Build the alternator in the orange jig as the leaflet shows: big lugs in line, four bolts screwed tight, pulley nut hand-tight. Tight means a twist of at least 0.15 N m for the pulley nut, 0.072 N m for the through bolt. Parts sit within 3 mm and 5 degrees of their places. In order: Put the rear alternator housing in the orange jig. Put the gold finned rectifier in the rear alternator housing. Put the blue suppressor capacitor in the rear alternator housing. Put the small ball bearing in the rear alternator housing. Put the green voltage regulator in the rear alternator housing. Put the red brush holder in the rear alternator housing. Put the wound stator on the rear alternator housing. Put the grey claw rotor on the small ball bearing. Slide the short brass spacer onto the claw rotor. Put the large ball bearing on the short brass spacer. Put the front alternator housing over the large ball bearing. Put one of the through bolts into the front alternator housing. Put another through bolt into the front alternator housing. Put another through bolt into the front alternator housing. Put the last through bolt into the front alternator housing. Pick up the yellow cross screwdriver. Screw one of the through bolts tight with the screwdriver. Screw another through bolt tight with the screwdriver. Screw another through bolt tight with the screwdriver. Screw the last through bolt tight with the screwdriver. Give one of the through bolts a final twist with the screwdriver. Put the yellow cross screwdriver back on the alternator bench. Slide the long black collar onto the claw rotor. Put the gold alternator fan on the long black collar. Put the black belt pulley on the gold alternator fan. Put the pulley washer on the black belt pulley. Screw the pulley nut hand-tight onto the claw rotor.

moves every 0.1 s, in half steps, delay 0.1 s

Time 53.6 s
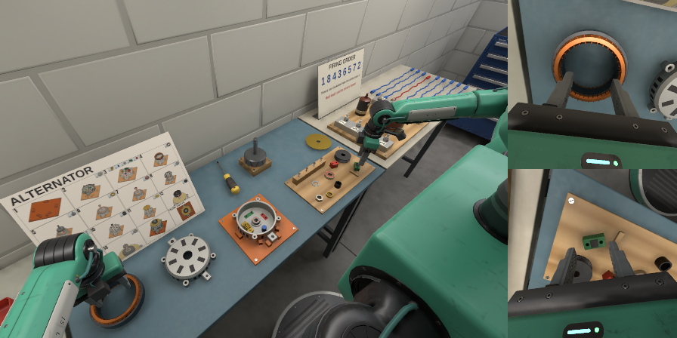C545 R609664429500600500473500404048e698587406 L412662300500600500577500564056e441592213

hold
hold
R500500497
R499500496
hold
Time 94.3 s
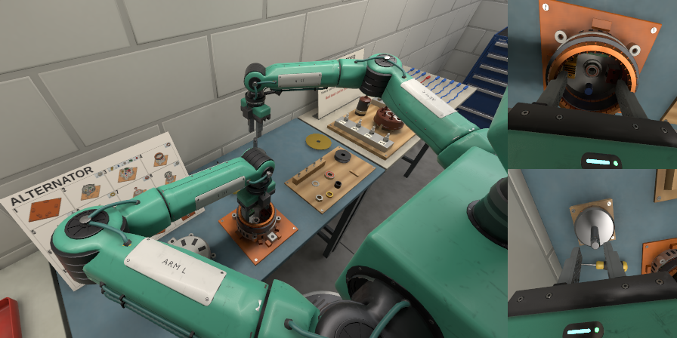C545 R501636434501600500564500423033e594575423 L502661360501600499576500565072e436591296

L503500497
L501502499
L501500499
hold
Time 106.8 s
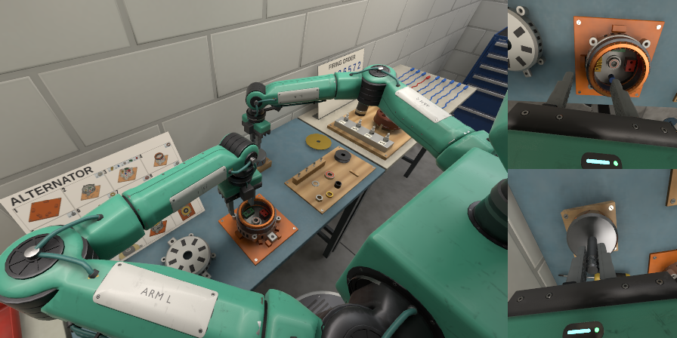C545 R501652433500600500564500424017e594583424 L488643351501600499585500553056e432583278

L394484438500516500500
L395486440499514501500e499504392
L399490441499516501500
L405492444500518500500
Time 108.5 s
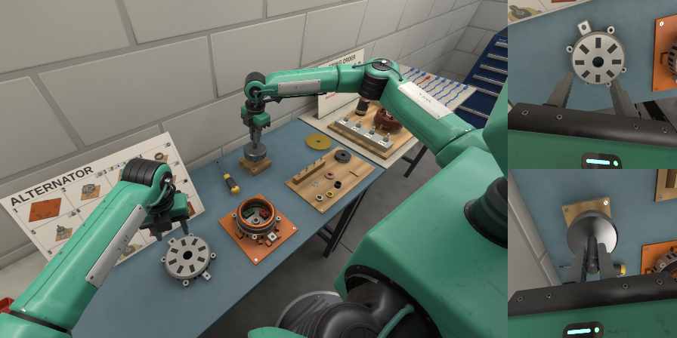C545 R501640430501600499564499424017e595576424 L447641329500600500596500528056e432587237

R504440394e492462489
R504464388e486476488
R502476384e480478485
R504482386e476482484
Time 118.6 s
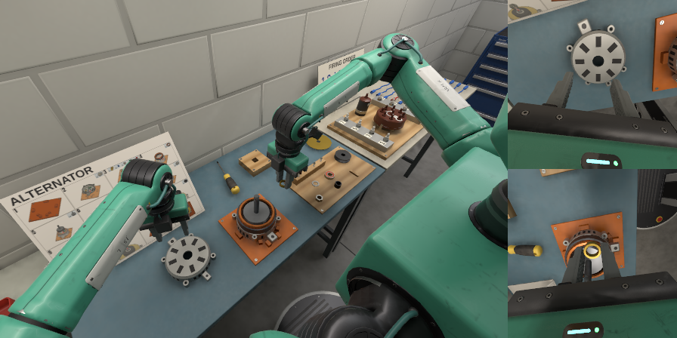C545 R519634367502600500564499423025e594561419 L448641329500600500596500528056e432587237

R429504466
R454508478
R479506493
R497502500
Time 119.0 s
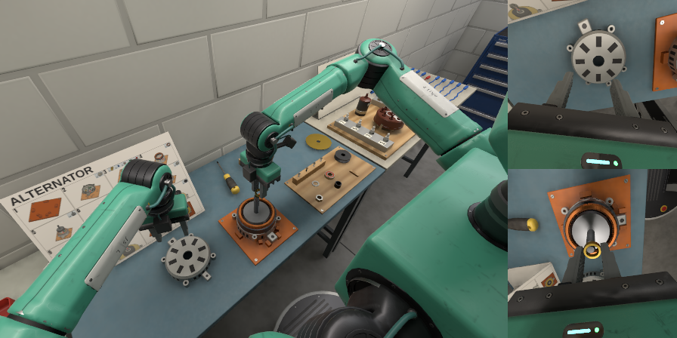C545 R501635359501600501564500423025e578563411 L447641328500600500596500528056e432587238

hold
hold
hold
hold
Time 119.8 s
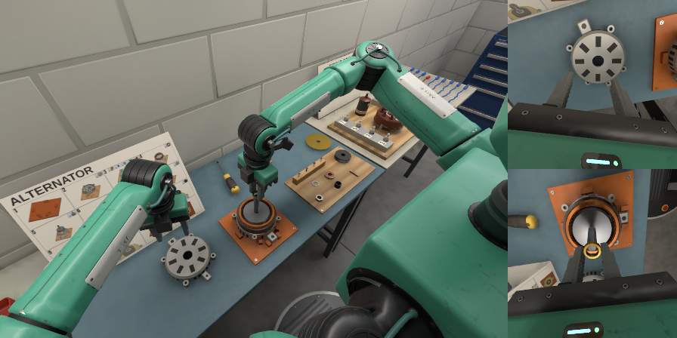C545 R501637360501600501565500424025e578564411 L448641329500600500596500528056e432587237

R503530500
R503544500
R503552500
R503554497
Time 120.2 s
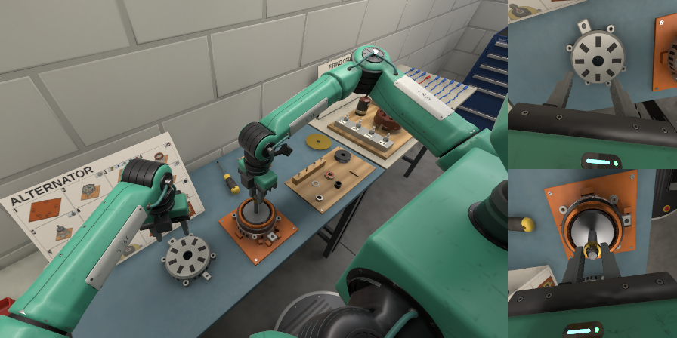C545 R501645360501600501565500424025e576569412 L448641329500600500596500528056e432587237

R503554497
R503550500
R503534500
R503518500
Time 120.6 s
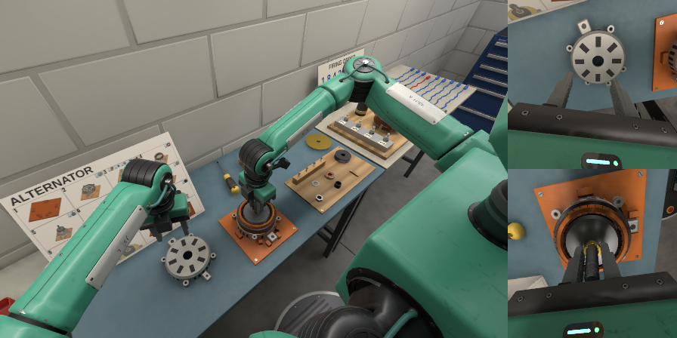C545 R501655360501600501565500424025e574573412 L448641329500600500596500528056e432587237

hold
hold
hold
R503498500
hold
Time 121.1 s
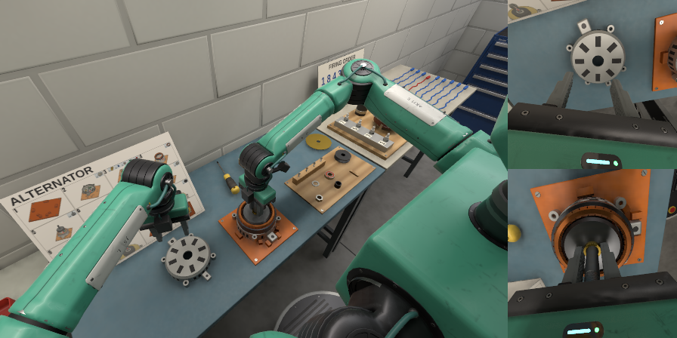C545 R501657360501600501565500424025e574575412 L448641329500600500596500528056e432587237

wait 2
R503498500500500500510
R503498500500500500507
hold
R503476500
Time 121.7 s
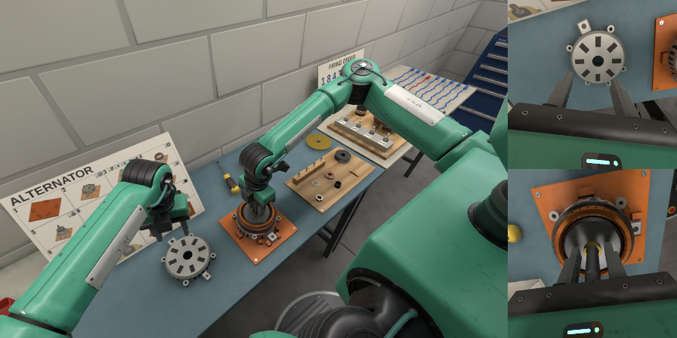C545 R501657360501600501565500424034e574575412 L448641329500600500596500528056e432587237

R504450499
R504428499
R503418500501500501504
R517424512
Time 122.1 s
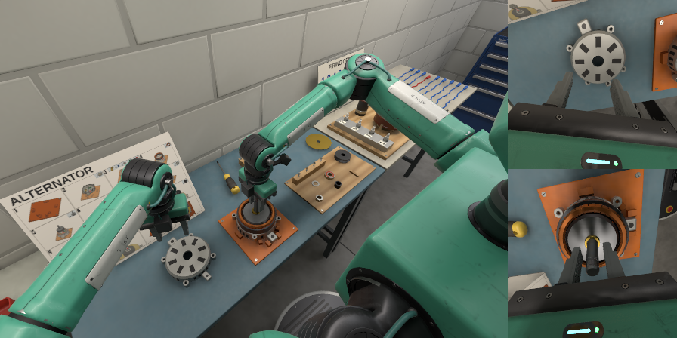C545 R501646360501600501565500424032e577568412 L448641329500600500596500528056e432587237

R539442526
R566474545
R585506560499500499504
R595526567e595510547
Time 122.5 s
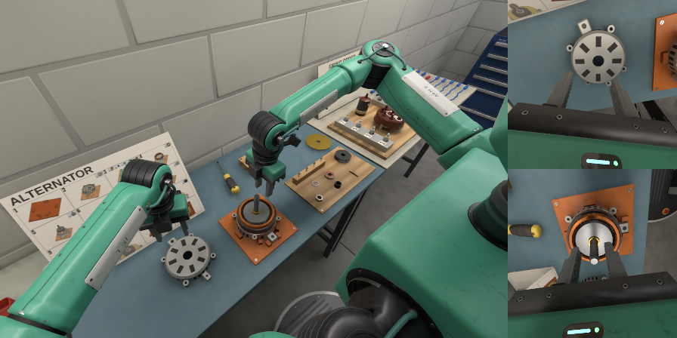C545 R511637367500600501565501424040e591564419 L448641329500600500596500528056e432587238

R595532567500500500500e598512542
R591532563e600518537
R592534564500500500504e603524532
R591536566e606526526
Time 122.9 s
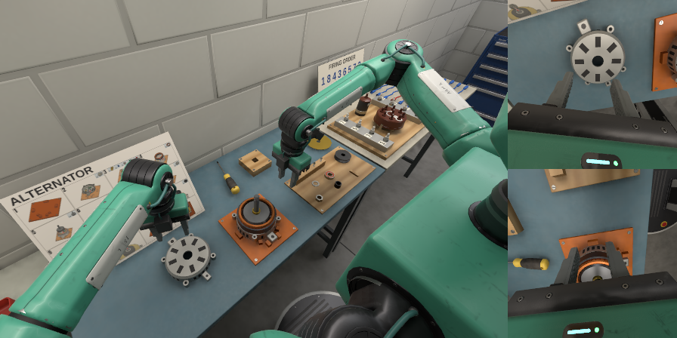C545 R530644381500600501565500424044e613568427 L448640329500600500596500528056e432587237

R592536567e607526519
R592536564e606528512
R591534563500500500504e607528505
R589534564e606528498
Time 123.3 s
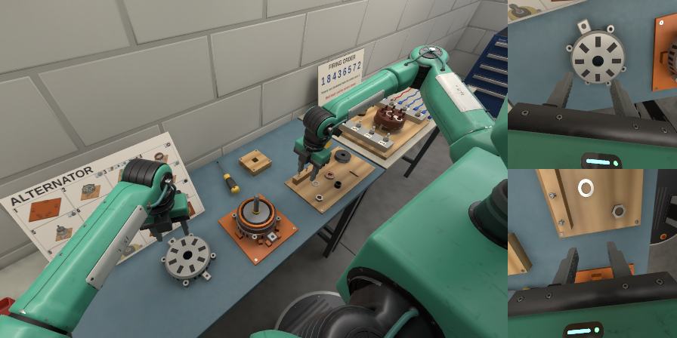C545 R548651394500600500565500424044e631572430 L448641329500600500596500528056e432587237

R589536564e609528492
R588538563e596528485
R584540558501502499504
R564536547
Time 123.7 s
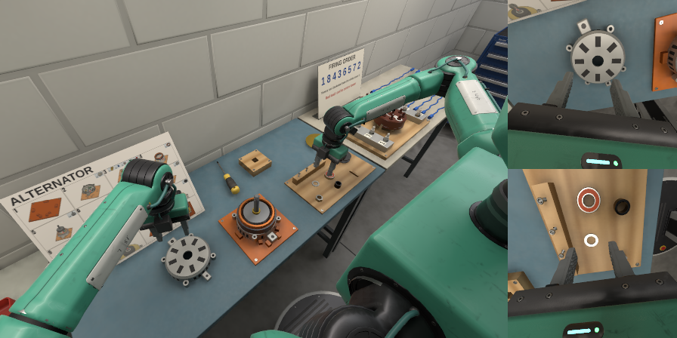C545 R567659408500600500565500424048e655578428 L448641329500600500596500528056e432587237

R542530529500500500500
R520516515
R507504504
hold
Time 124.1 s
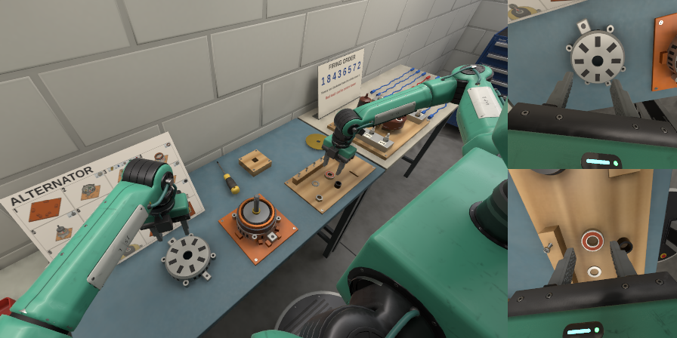C545 R577665416500600500565500424052e666582425 L448640329500600500596500528056e432587237

hold
R502522496
R502542496
R503544497
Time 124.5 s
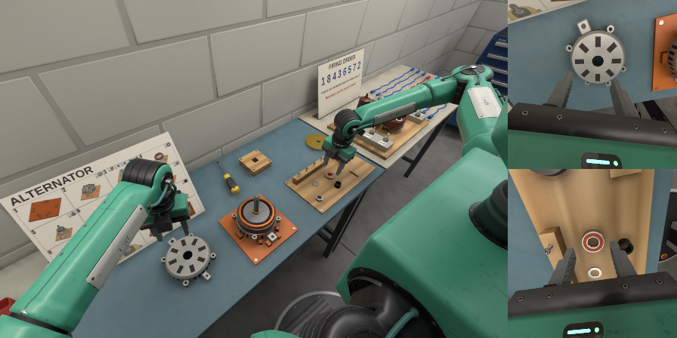C545 R577667416500600500565500424052e665583425 L448640329500600500596500528056e432587237

R501530499500502500500
R501514499
hold
hold
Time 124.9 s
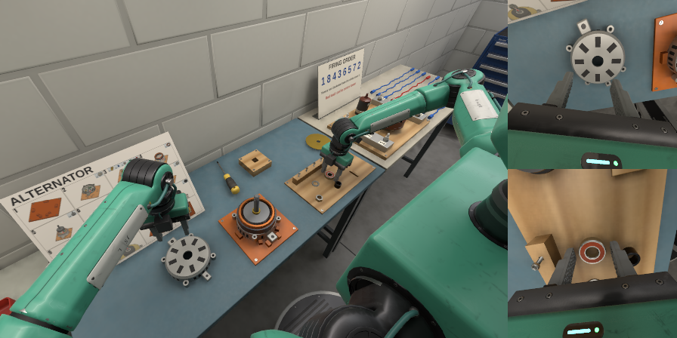C545 R577674416501600500564500423052e664586426 L448640329500600500596500528056e432587237

R501498499500500500460
R501498499500500500460
R501498499500500500461
hold
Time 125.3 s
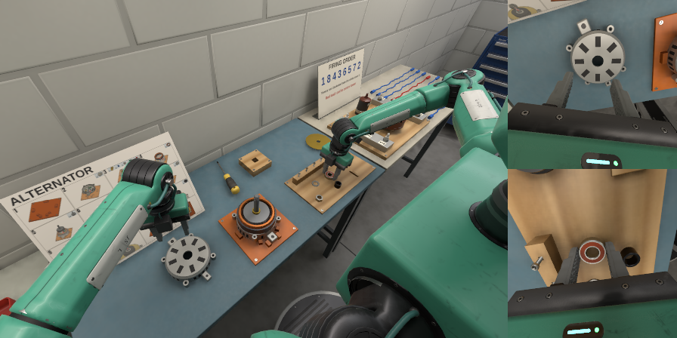C545 R577674416501600500564500423039e664586426 L448640329500600500596500528056e432587237

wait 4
R501466499e503482497
R500432500e509466495
R497402497e511458492
R493390493e506456492
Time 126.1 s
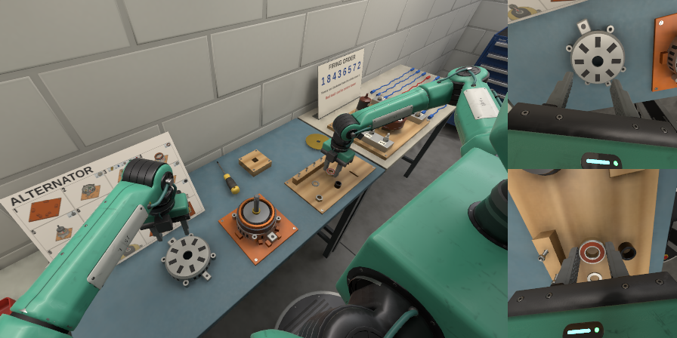C545 R577668416500600500564500423039e665583425 L448640329500600500596500528056e432587237

R482388484e490456496
R468392475501498499500e470450501
R451408461
R436424451
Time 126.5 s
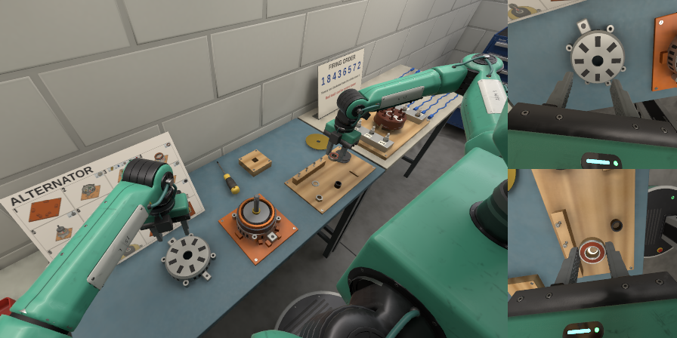C545 R571642412501600501564500423039e661570425 L448640329500600500596500528056e432587237

R422446442
R415466435e391462510
R411482430e381468506
R408492430e378476500
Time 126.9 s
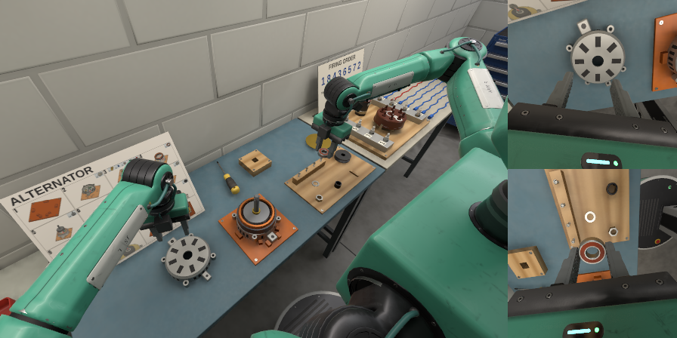C545 R556632401501600501564500423039e645564426 L448640329500600500596500528056e432587237

R411498430e380484493
R410498429499500501500e381488486
R410498429e383492479
R409500432e385494472
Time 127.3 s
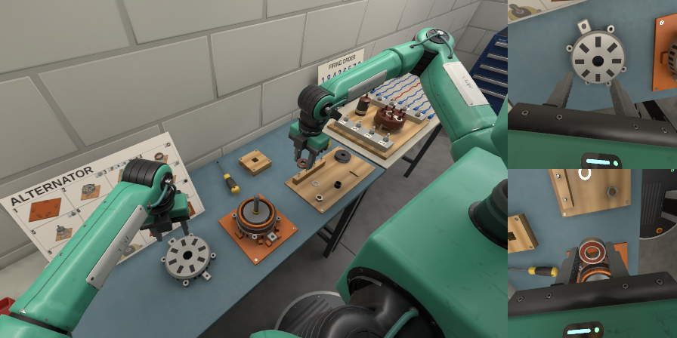C545 R536631385501600501564500423039e618559425 L448641329500600500596500528056e432587237

R411500433
R409500432
R414506433
R421510438
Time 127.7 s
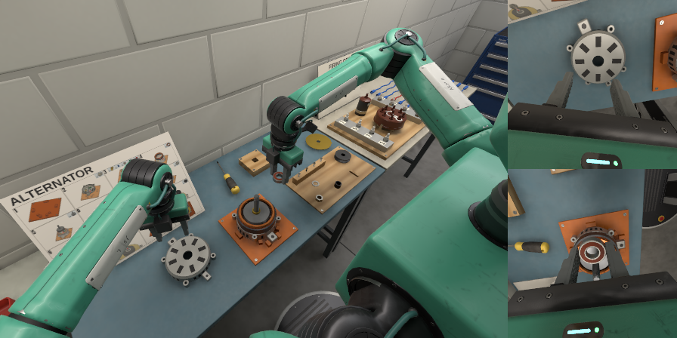C545 R516631370501600500564500423039e594558418 L448641329500600500596500528056e432587237

R442516454
R465518472
R486512488
hold
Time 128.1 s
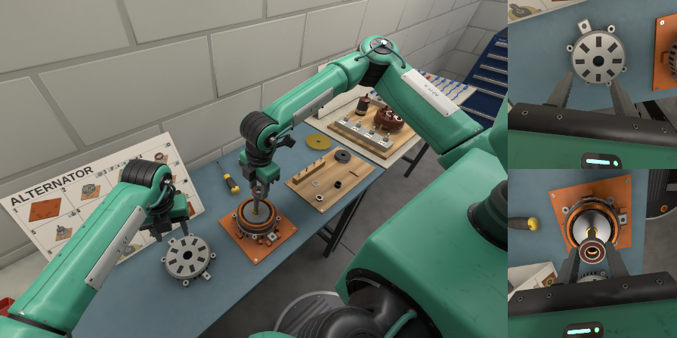C545 R502635360501600501564500424039e579561410 L447641328500600500596500528056e432587238

hold
hold
hold
hold
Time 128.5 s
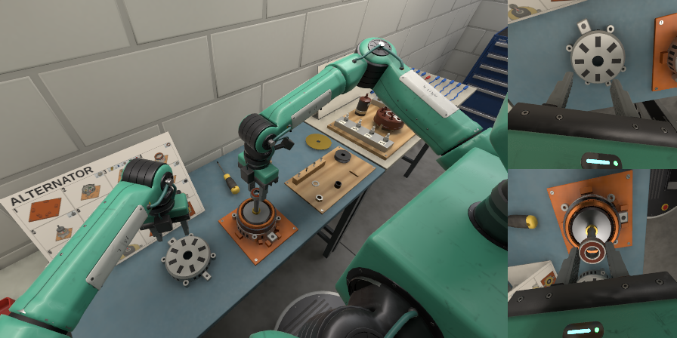C545 R501636359501600500564500423039e578561410 L448640329500600500596500528056e432587237

hold
R504498502
hold
hold
hold
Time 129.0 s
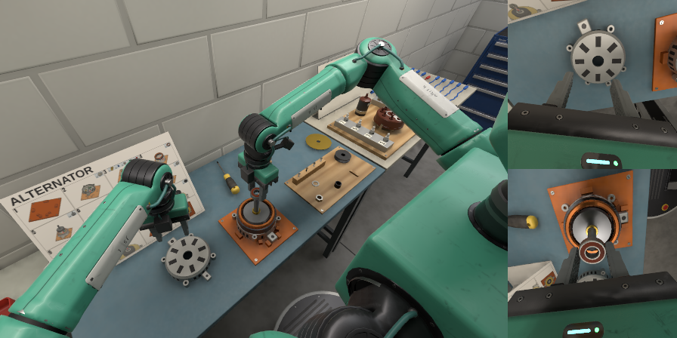C545 R502636360501600500564500424039e578561410 L448641329500600500596500528056e432587237

R503502500500498500500
R503508500
R503512500e496504498
R503514500
R504526499
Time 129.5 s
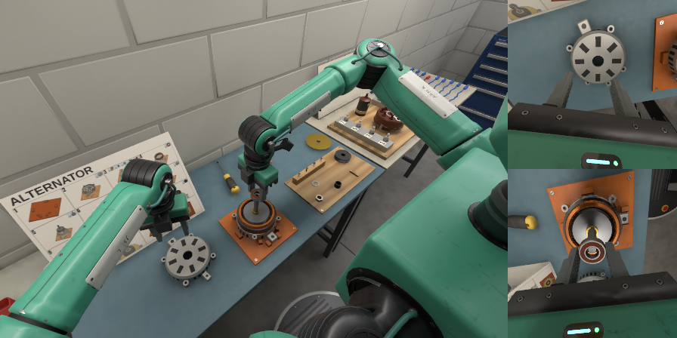C545 R502638360501600500565500424039e578562410 L448641329500600500596500528056e432587237

R504540499
R503548500
R503548500
R504546499
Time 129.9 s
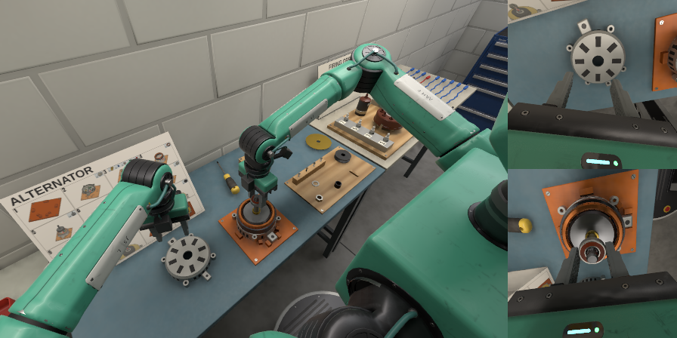C545 R501647360501600501565500424039e576567411 L448641329500600500596500528056e432587237

R504542499
R504532499
R503518500
R503506500
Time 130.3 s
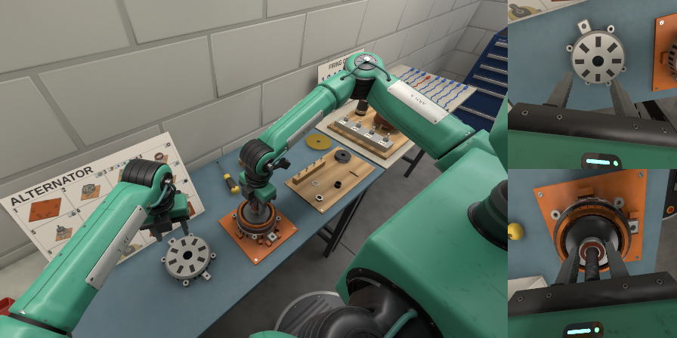C545 R502655360501600501565500424039e574571411 L448641329500600500596500528056e432587237

hold
hold
R503498500
hold
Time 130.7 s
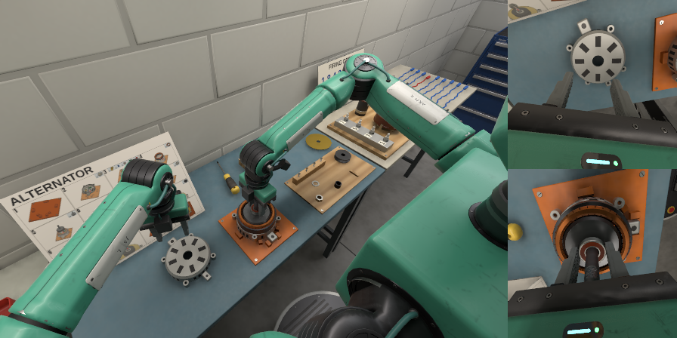C545 R502655360501600501565500424039e574571411 L448641329500600500596500528056e432587238

hold
hold
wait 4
R503498500500500500510 L504498499500504500500
R503498500500500500507 L504504496500520500500
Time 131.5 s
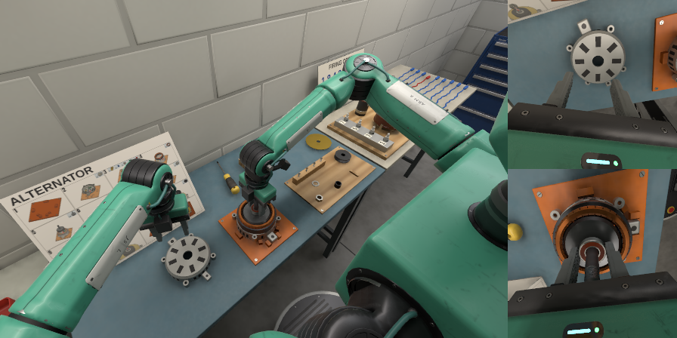C545 R502655360501600501565500424049e574571411 L448641329500600500596500527056e432587237

R503494500 L503510492500540500500
R503474497 L503516489500558500500
R501450499 L503518489500570500503
R503430500 L503520486500574500500
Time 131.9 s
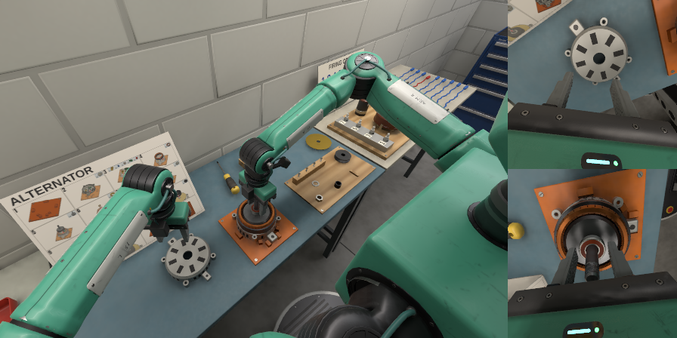C545 R501651360501600501565500424046e575570411 L448643327500600500600500495056e432588236

R506422503500504500500 L503520486500574500500
R515428513500518500500 L503518486500574500500e503504489
R526442527500534500500 L505520487500574500500e503500494
R548468553500542500500 L505518487500574500500
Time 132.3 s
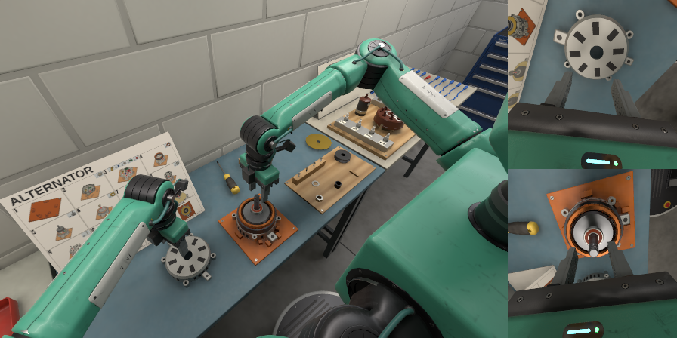C545 R503636362501600500558500418046e579562411 L448648324500600500582500443059e433590233

R566488575500542500500 L505518487500574500500
R575500584499536499500e590494541 L504520487500574500503
R575506584500530500500e591498537 L505522487500574500500
R573510582500530500500e593504533 L503522486500574500500
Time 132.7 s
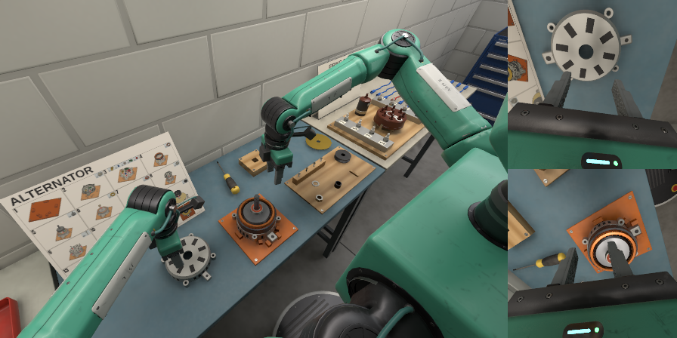C545 R518634380500600500530500405046e600558420 L448654321500600500534500406062e434591230

R575512584500530500500e590508527 L503522486500574500500
R572512584500530500500 L503520492500572500500
R572512584500530500500 L503518494500566500500
R570518582501534499500 L503514497499552501500
